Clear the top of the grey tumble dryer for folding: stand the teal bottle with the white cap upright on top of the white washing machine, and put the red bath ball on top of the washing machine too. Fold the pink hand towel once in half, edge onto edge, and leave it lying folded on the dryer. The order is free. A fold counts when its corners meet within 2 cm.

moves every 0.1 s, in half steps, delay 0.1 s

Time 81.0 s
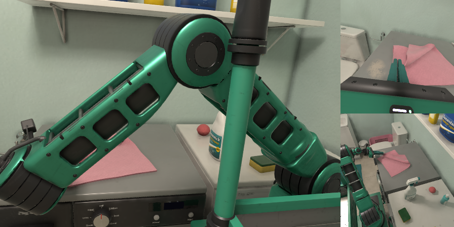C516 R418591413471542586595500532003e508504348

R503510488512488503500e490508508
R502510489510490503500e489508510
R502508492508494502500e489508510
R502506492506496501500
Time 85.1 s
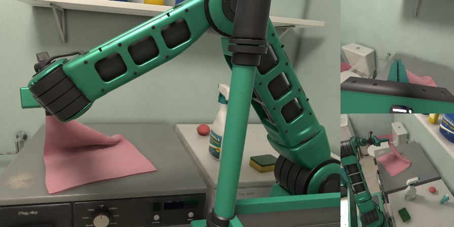C516 R411551433454531583588500548003e524483365

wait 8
R500504496
R502510492
R506516490
R508520486
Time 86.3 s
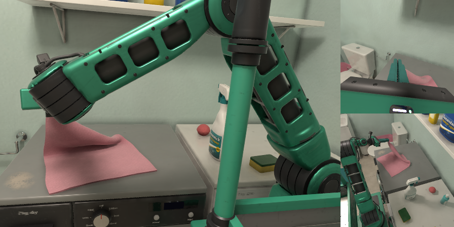C516 R411552432454531583588500548003e523484365

R510526480
R507530476
R510536476
R510536476
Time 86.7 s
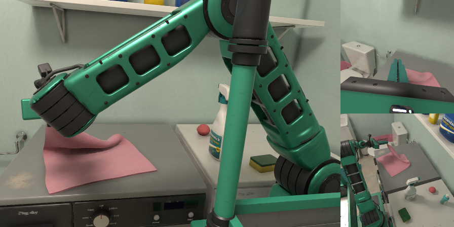C516 R413558428454531583588500548003e523485363

R511536474
R511536474
R510534476
R511534474
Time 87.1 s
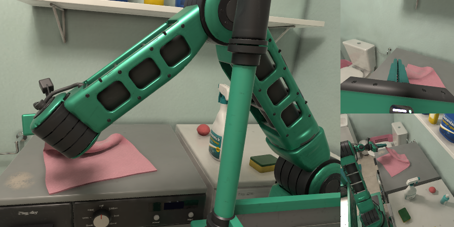C516 R416565424454531583588500548003e521487360

R511536474
R511536474
R509536473e484518488
R507534472
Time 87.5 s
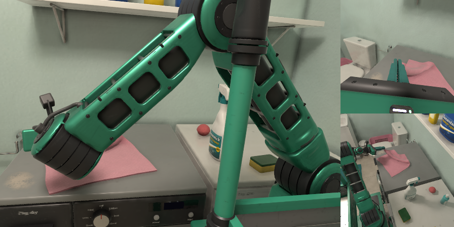C516 R418573419454531583588500548003e518490357

R507534472
R508534475
R507528476
R507522481
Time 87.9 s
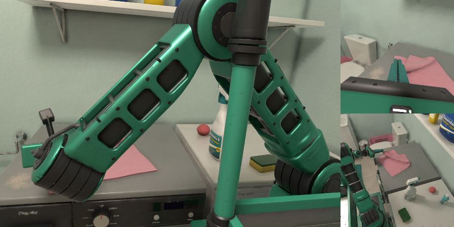C516 R419579413454531583588500548003e516493353

R504516486
R503510488
hold
hold
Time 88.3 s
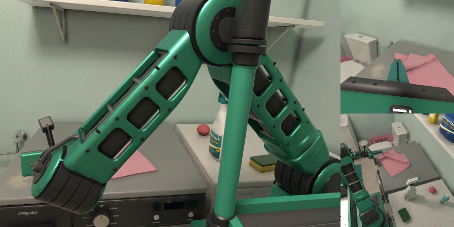C516 R420582411454531583588500548003e515495351

hold
hold
hold
R498502499
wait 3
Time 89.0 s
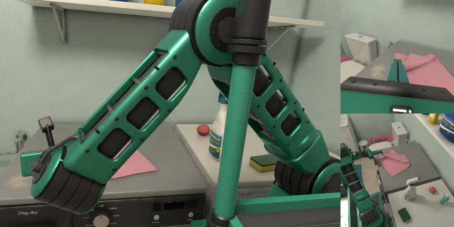C516 R420582411454531583588500548003e515495351

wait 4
R498496499
R499492502
R498486503
R497482505
R494476506
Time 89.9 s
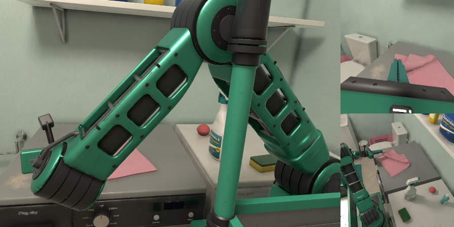C516 R420580412454531583588500548003e516494351

R495472509
R494468510
R493464512
R490464513502502501500
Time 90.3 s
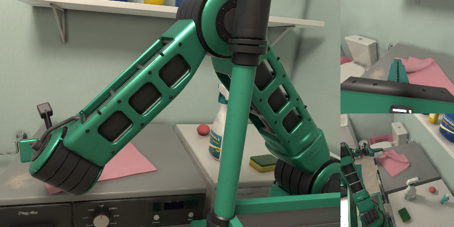C516 R419574414454531583588500548003e518492353

R491464515
R490462517
R492462516
R491460518
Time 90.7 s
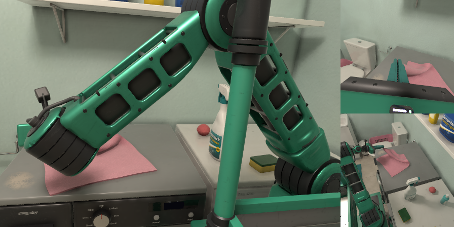C516 R417567418455530584588500547003e520489356

R491460518
R490462517
R490464517
R491468515
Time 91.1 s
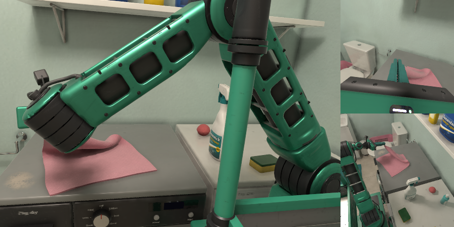C516 R415558422455530584588500547003e522486359

R492470514
R491476511
R493482512
R496488507
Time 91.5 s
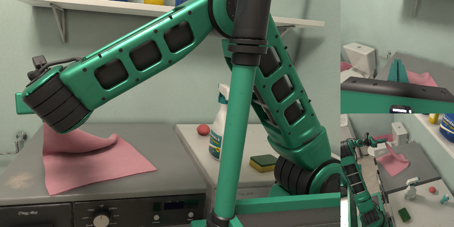C516 R413552425455530584588500547003e524484361

R498490503
R500494496
R502500492
R505504484
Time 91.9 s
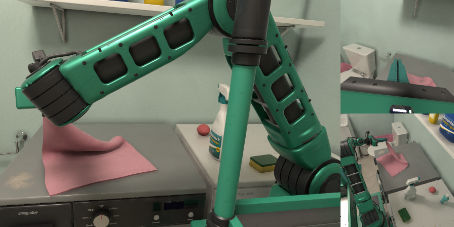C516 R412550427455530584588500547003e524484362

R507506481
R509510477
R512512477501500498500
R511514474
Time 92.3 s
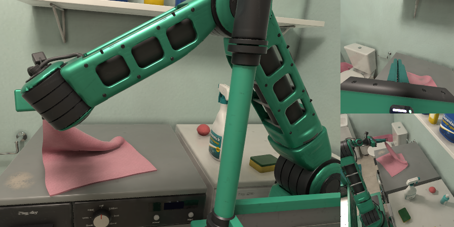C516 R414551423455530584588500547003e525484360

R512516472
R511520474
R512520477
R511520478
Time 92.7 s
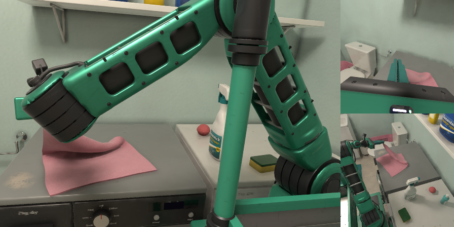C516 R416554418455530584588500548003e525484358

R509520477
R509522477
R510522480
R509518485
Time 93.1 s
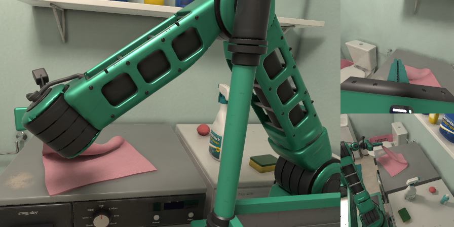C516 R418558414455530584588500547003e524486356

R507516488
R504512489
R502510492
R501506494
